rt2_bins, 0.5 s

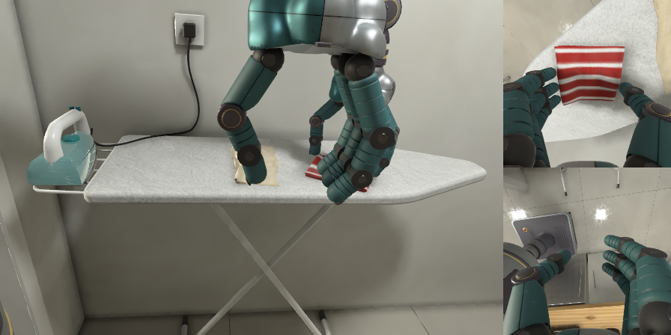R 503 182 1077, 1 0 -100, 99 -12 1, 75, tips 0 -53 232, 37 50 235, 0 50 235, -37 50 235. L 755 567 935, 1 -1 -100, -83 56 -1, 143, tips 0 91 232, 37 -80 235, 0 -80 235, -37 -80 235. Camera 392 -201 1262, 12 89 -43, 99 -10 7

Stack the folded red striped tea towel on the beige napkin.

0 128 128 128 128 128 128 160 128 128 128 128 128 128 128 128 128 128 128 128 128 128 135 128 128 128 92 128 124 128 128 133 128 128 131 128 128 132 128
